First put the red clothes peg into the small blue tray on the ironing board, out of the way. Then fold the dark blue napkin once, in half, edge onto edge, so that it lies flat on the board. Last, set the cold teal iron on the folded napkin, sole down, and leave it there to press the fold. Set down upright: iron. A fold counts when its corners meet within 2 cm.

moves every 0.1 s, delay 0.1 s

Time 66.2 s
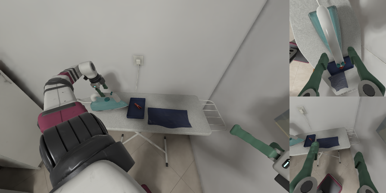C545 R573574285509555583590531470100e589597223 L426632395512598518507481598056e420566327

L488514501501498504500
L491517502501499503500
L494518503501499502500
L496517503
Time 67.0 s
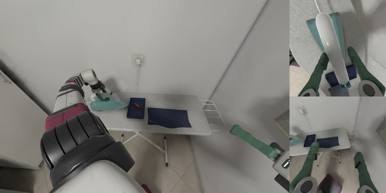C545 R573574285509555583590531470100e589597222 L421645397506598520506480598056e426575329

hold
L500499500500500500460
L500500500500500500460
L500500500500500500460
hold
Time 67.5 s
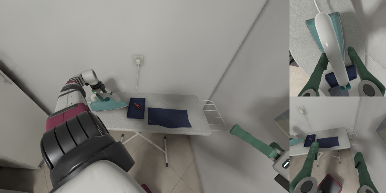C545 R573574285509555583590531470100e589597223 L421645397506598520506479598056e427576329

L500499500500500500460
L500499500500500500460
L500500499500500500467
hold
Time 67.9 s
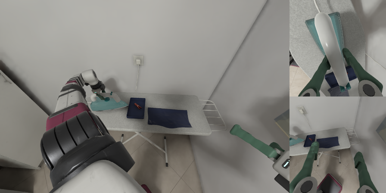C545 R573574285509555583590531470100e589597223 L421645397506598520506480598024e427576329

hold
hold
hold
hold
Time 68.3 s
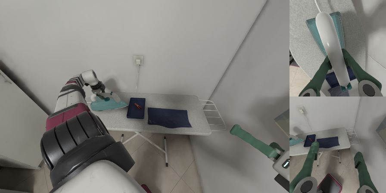C545 R573574285509555583590531470100e589597223 L421645397506598520506479598017e427576329

L500494501
L500489501
L500484501
L501480499
L502477496
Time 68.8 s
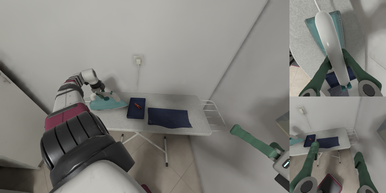C545 R573574284509555583590531470100e590597221 L422644396506598520506480598017e426574327

L502473495
L501476496
L501482498
hold
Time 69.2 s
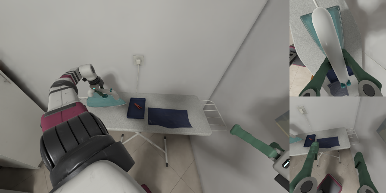C545 R573574285509555583590531470100e590597222 L421636397506598520506480598016e422569327

L501493499
hold
hold
L501493496
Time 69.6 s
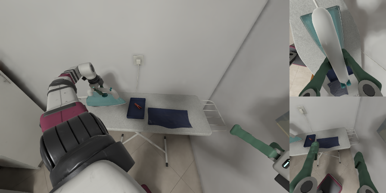C545 R573574285509555583590531470100e590597221 L422635396506598520506480598016e422568326

hold
hold
hold
hold
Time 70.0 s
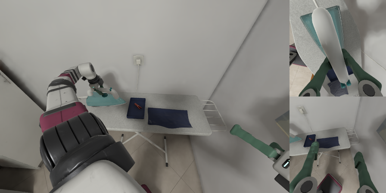C545 R573574285509555583590531470100e590597222 L422634396506598520506480598016e422568327

L508491496
L515489494
L520488493
L523489491
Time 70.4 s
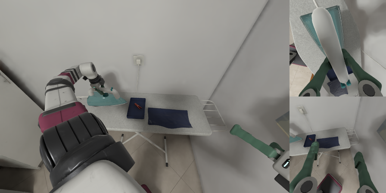C545 R573574285509555583590531470100e590597221 L426633395506598520506480598016e420566325

L526489491
L529491490
L534492490
L539494488
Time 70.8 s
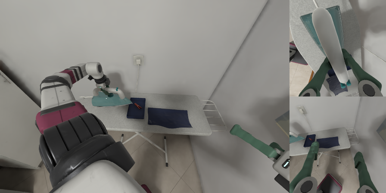C545 R573574285509555583590531470100e590597222 L435631393506598520506479598016e419563325

L542494488
L543494487
L543494487
L543495487
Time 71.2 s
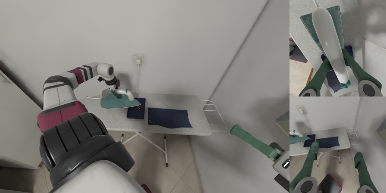C545 R573574285509555583590531470100e590597222 L455631389505598520506479598017e422566327

L545495487
L547494486500501498500
L548494486
L549495486
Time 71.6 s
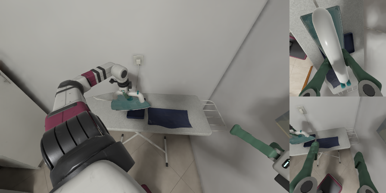C545 R573574285509555583590531470100e590597222 L472632384506598520506479598017e428573330

L549495486
L549495486
L549495486
L548495485
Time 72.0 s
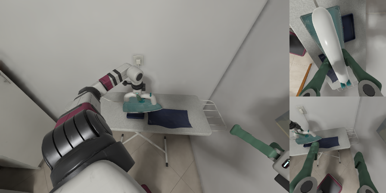C545 R573574285509555583590531470100e589597222 L493632380506598520507479598017e441584333

L548495485
L548494485
L545494486
L541496487
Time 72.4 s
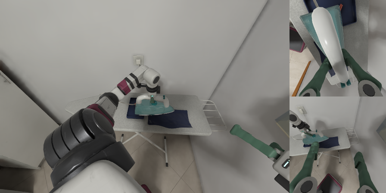C545 R573574285509555583590531470100e589597222 L514632375506598520506479598017e460592334

L534499489
L526500491
L521503492
L518504493
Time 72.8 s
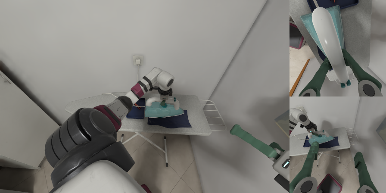C545 R573574285509555583590531470100e589597222 L529634371506598520506479598017e474596332

L515504494
L512502495
L506500495
hold
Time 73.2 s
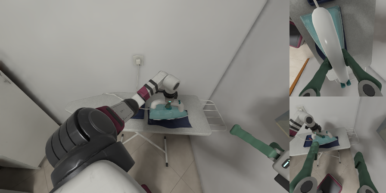C545 R573574285509555583590531470100e589597222 L536638369507598520507479598017e481597329

L499494498500500499500
hold
hold
hold
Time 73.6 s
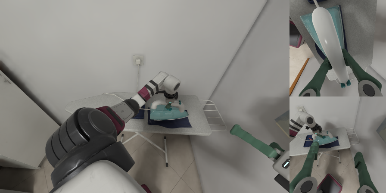C545 R573574285508555583590531470100e589597222 L536639369507598520507480598017e481597329

hold
hold
hold
hold
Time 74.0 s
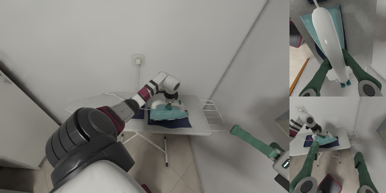C545 R573574285509555583590531470100e589597222 L536638369507598520507480598017e481597329

L500501497
L501506497
L501507497500500500500
L500505498
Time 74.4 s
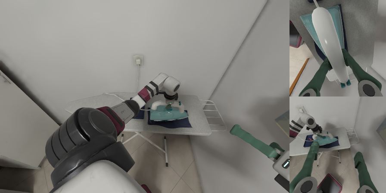C545 R573574285509555583590531470100e589597222 L537641369507598520507479598017e481598328

L498503497
L497501497
L497499498
L497499498
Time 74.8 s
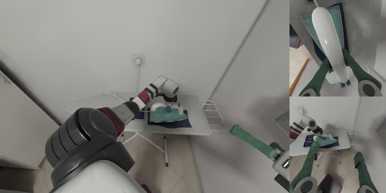C545 R573574285509555583590531470100e589597222 L536645369507598520507479598017e481600327

L498498498
L499497497
hold
hold
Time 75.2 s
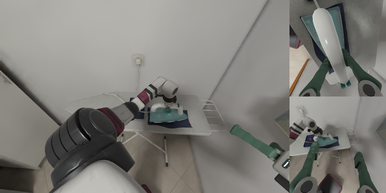C545 R573574285509555583590531470100e589597222 L536646369507598520507479598017e480600327

hold
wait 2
L499494496
hold
hold
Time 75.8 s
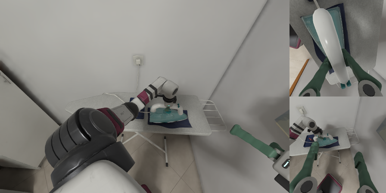C545 R573574285508555583590531470100e589597222 L535646369507598520507480598017e480600327

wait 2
L500495498
L500496498
L499498498
L498499498
L497499498
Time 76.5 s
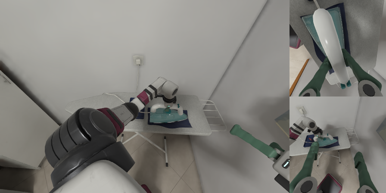C545 R573574285509555583590531470100e589597222 L535647369507598520507479598017e480601327

L498499498
L498500498
hold
L500496499500500500500
hold
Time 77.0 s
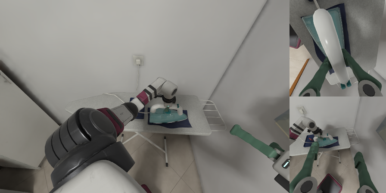C545 R573574285509555583590531470100e589597222 L535647369507598520507480598017e480601327

hold
hold
hold
hold
L500499499501500501539
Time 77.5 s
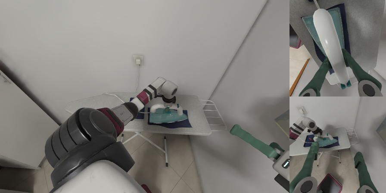C545 R573574285509555583590531470100e589597222 L535647369507598519507480598017e480600327

hold
L500499498
hold
hold
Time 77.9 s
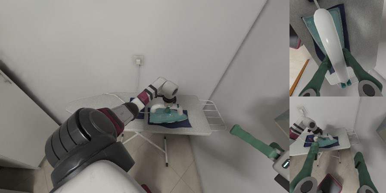C545 R573574285509555583590531470100e589597223 L535646369507598520507479598029e480601328

hold
hold
hold
L500499499
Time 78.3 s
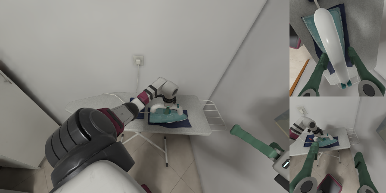C545 R573574285509555583590531470100e589597222 L535647369506598520507479598056e480601327

L500491498
L500482496
L499475495
L499472494
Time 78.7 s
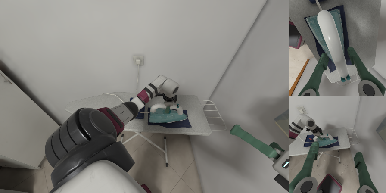C545 R573574285509555583590531470100e589597223 L535641368507598520507479598056e480600328

L499470492500500499500
L499469489500500497500
L499467486500501495500
L499466484499502493500
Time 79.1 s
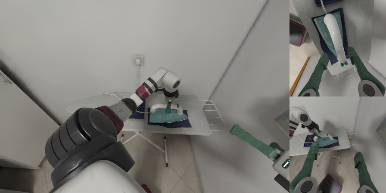C545 R573574285508555583590531470100e589597223 L535628364510597521507478597056e478597331

L499472487499501494500
L499481491499501496500
L500491495
L501497498
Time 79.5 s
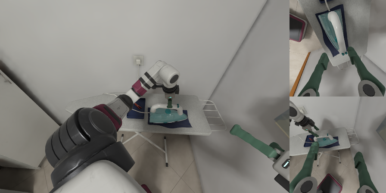C545 R573574285508555583590531470100e590597223 L534617359518596520507478597056e475594334

L501500500500500500500
hold
hold
hold
hold
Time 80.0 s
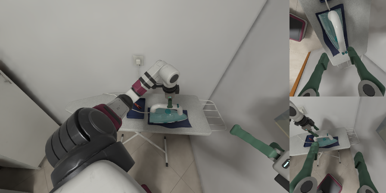C545 R573574285509555583590531470100e589597223 L535617359518596520507479597056e474594334

hold
hold
hold
hold
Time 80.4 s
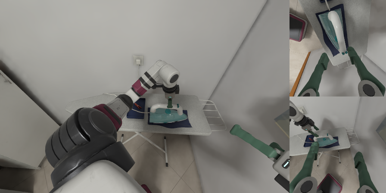C545 R573574285509555583590531470100e589597223 L535617359518596520507479597056e474594334

hold
hold
hold
hold
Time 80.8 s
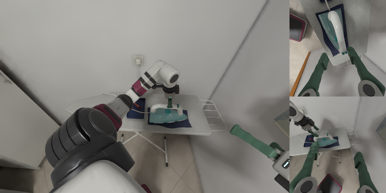C545 R573574285509555583590531470100e589597223 L534617359518596520507479597056e474594334

done
